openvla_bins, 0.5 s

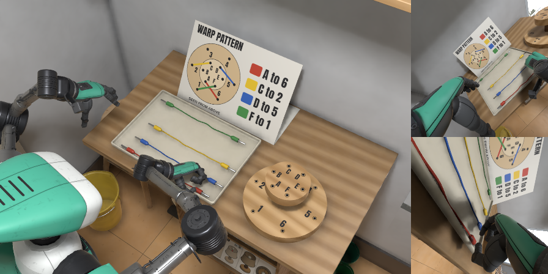R -19 166 1527, 56 74 37, 58 -67 46, 8, tips 17 31 106, 18 64 107, 6 44 74, -10 40 66, -21 39 59. L -314 -72 1417, 5 59 80, -72 58 -38, 96, tips 15 12 123, 21 -106 124, 4 -106 125, -13 -107 122, -28 -104 102. Base. Camera 1356, -5 -59 -80

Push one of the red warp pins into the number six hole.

131 133 133 128 128 128 26 128 128 128 128 128 128 128 128 128 128 128 128 128 128 128 128 128 128 128 128 128 255 128 128 128 128 128 128 128 128 128 128 128 128 128 128 128 128 128 128
